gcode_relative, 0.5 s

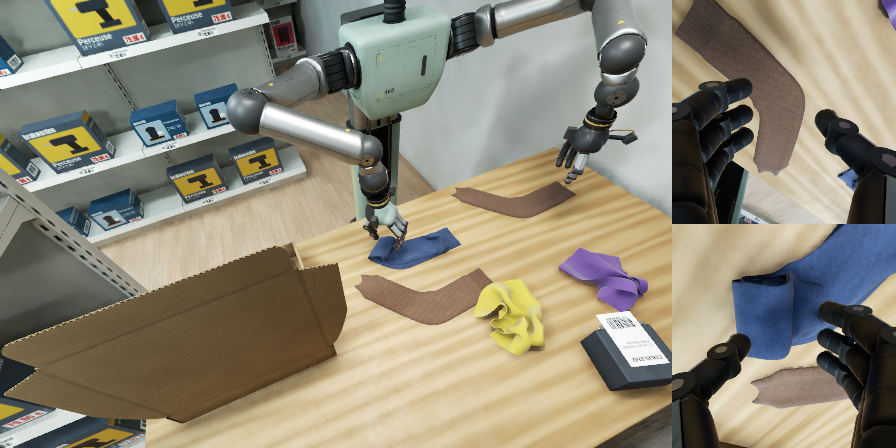R 469 -229 77, 12 11 -99, 69 70 16, 53, tips 0 -36 145, 23 35 147, 0 35 147, -23 35 147. L 550 311 182, 0 0 -100, 71 -71 0, 50, tips 0 35 145, 23 -33 147, 0 -33 146, -23 -33 147. Base. Camera 983 -494 805, -65 15 -74, 35 93 -12

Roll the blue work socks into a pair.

T1 G91 G1 X-19.7 Y-18.6 Z-18.1 A4.5 B-4.5 C-6.3 S54.9
T1 M100 (ring) 0.0 1.2 0.0
T2 G91 G1 X-0.1 Y-0.3 Z0.1
